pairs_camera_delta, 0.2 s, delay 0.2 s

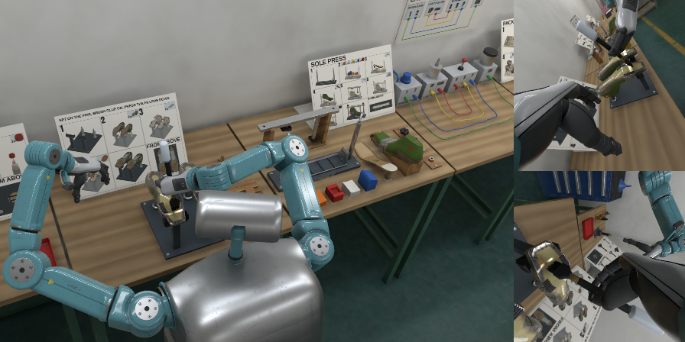R -255 31 1568, -28 -15 95, -94 26 -24, 8, tips 15 34 124, 21 59 125, 4 56 126. L -470 52 1509, -9 71 70, -62 51 -60, 85, tips 15 3 125, 21 -97 125, 4 -97 125. Base. Camera 1433, 9 -71 -70

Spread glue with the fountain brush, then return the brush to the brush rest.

R: position x=-5 y=-9 z=+6 rotation rx=+0.0 ry=+0.1 rz=-0.1 grip=-8 thumb thumb_x=+1 thumb_y=+14 thumb_z=-5 index index_x=-1 index_y=-12 index_z=-5 middle middle_x=+0 middle_y=-5 middle_z=-2 | L: position x=+0 y=+0 z=+0 thumb thumb_x=+0 thumb_y=+0 thumb_z=+0 index index_x=+0 index_y=+0 index_z=+0 middle middle_x=+0 middle_y=+0 middle_z=+0 | base forward=+0 left=+0 turn_left=+0.0
